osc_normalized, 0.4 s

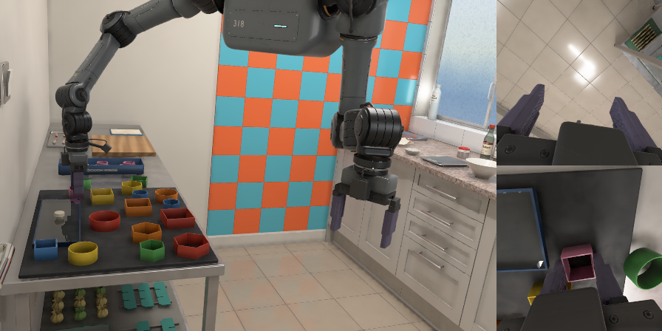R 304 -495 40, 0 -1 -100, -42 -91 0, 40. L 273 421 190, 0 0 -100, 0 -100 0, 94. Base. Camera 1080 726 524, -78 -57 -26, -61 79 9

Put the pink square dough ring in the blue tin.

[0.001, 0.002, 0.056, 0.000, 0.000, 0.000, 0.22, 0.000, 0.000, 0.000, 0.000, 0.000, 0.000, -1.00, 0.000, 0.000, 0.000]
